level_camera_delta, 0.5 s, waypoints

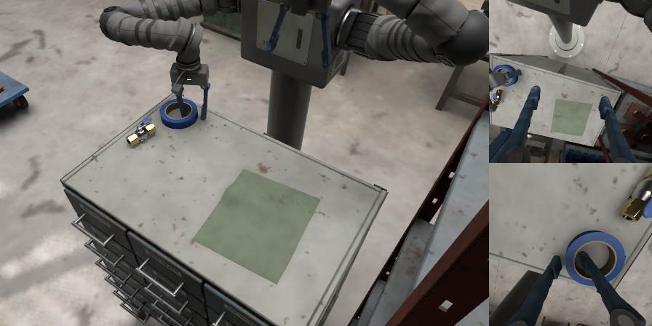R -142 760 876, 0 100 0, -100 0 7, 39. L 134 498 789, 0 100 0, 89 0 -45, 124. Camera 778, 1 75 66, 100 -1 0

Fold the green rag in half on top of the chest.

R499474498500500500526 L500500500500492500460
